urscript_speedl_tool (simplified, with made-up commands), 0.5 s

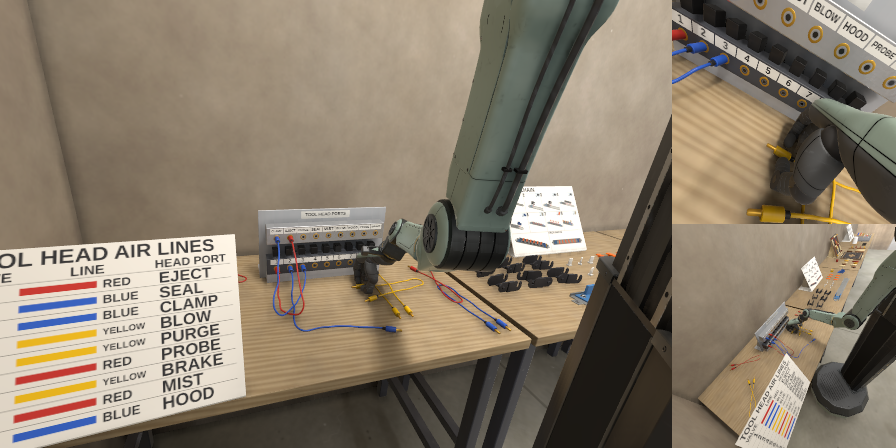R 108 493 830, -15 99 -5, -29 0 96, 9, tips 22 37 129, 23 77 131, 7 52 90, -13 48 80. Base. Camera 491, 2 32 95, 100 -6 0

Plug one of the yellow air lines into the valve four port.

speedl(in_tool([0.000, 0.000, 0.000, 0.00, 0.00, 0.00]), a=5)
rq_move(251)
set_thumb([-0.002, 0.009, -0.001])
set_index([0.003, -0.015, -0.001])
set_middle([0.000, 0.000, 0.000])
set_ring([0.000, 0.000, 0.000])
set_base([0.000, 0.000, 0.000])
